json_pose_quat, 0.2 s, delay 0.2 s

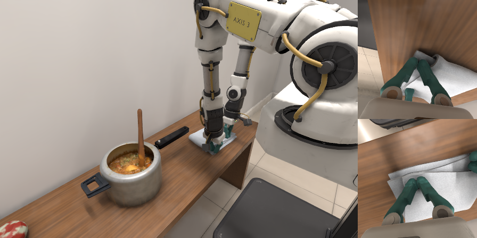R 350 -105 26, 0 16 -99, 0 99 16, 0. L 343 8 19, 0 -21 -98, 100 0 0, 1. Camera 54 533 488, 59 -64 -49, -74 -67 -1
{"right": {"position": [0.350, -0.105, 0.026], "rotation": [0.000, 0.001, -0.997, -0.078], "gripper": 0.000}, "left": {"position": [0.343, 0.008, 0.019], "rotation": [0.073, 0.702, 0.705, -0.074], "gripper": 0.001}}

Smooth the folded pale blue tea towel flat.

{"right": {"position": [0.348, -0.116, 0.025], "rotation": [0.001, 0.001, -0.997, -0.078]}, "left": {"position": [0.343, 0.007, 0.018], "gripper": 0.005}}
